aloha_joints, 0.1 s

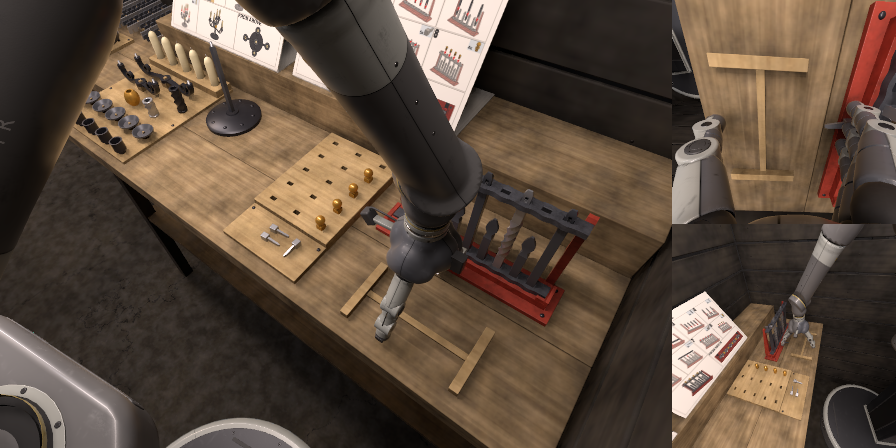R joints 16 45 -12 109 10 32 -38, 519 -225 41, 0 0 -100, 98 -19 0, 152, tips 0 -92 176, 30 91 178, 0 93 177, -30 91 178. Torso joints 834. Base. Camera 170 -303 668, 52 33 -79, 47 -88 -6
[0.283, 0.781, -0.208, 1.904, 0.174, 0.562, -0.668, 1.00, 0.000, -0.092, 0.176, 0.030, 0.091, 0.178, 0.000, 0.093, 0.177, -0.030, 0.091, 0.178, 0.834, 0.000, 0.000, 0.000]

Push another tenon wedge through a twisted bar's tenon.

[0.282, 0.772, -0.212, 1.912, 0.168, 0.571, -0.669, 1.00, 0.000, -0.092, 0.176, 0.030, 0.091, 0.178, 0.000, 0.089, 0.179, -0.030, 0.091, 0.178, 0.834, 0.000, 0.000, 0.000]
